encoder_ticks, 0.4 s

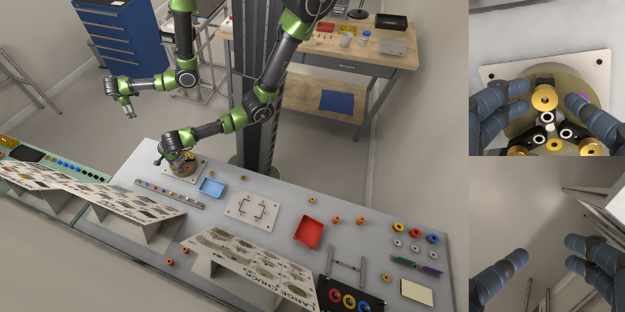R joints 52 1 92 -39 -85 -101, 276 -579 962, -1 0 -100, 64 77 0, 34, tips 0 -26 146, 12 25 147, -12 25 146. L joints -41 14 72 36 -65 116, 428 -157 942, 0 -1 -100, -9 -100 1, 33, tips 0 25 145, 12 -24 146, -12 -24 147. Torso joints 838. Base. Camera 762 405 1808, -48 -32 -81, -50 86 -4
2634,2057,3099,1601,1080,896,34,0,-26,146,12,25,147,-12,25,146,1584,2205,2873,2453,1312,3371,33,0,25,145,12,-24,146,-12,-24,147,838,0,0,2048

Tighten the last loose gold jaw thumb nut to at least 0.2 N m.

2634,2057,3099,1601,1080,896,34,0,-27,146,12,25,146,-12,24,146,1583,2205,2870,2453,1314,3370,28,0,24,145,12,-23,146,-12,-23,147,838,0,0,2048
